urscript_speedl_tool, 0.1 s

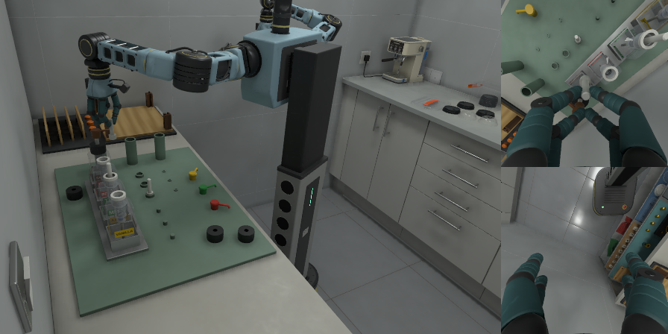R 87 388 1836, 0 100 0, -60 0 -80, 112, tips 19 -66 131, 19 66 131, -19 66 131, -19 -66 131. L -411 461 1083, 0 100 1, -29 1 -96, 7, tips 19 13 130, 19 -10 131, -19 -4 131, -19 7 130. Base. Camera 736, 3 48 88, 100 -6 0

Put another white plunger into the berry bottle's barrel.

speedl(in_tool([0.001, 0.004, -0.001, 0.00, 0.00, 0.00]), a=5) # right
rq_move(0) # right
set_thumb([0.000, 0.000, 0.000]) # right
set_index([0.000, 0.000, 0.000]) # right
set_middle([0.000, 0.000, 0.000]) # right
set_ring([0.000, 0.000, 0.000]) # right
speedl(in_tool([0.000, 0.141, 0.073, 0.00, 0.00, 0.00]), a=5) # left
rq_move(255) # left
set_thumb([0.000, 0.000, 0.000]) # left
set_index([0.000, 0.000, 0.000]) # left
set_middle([0.000, 0.000, 0.000]) # left
set_ring([0.000, 0.000, 0.000]) # left
set_base([0.000, 0.000, 0.00])
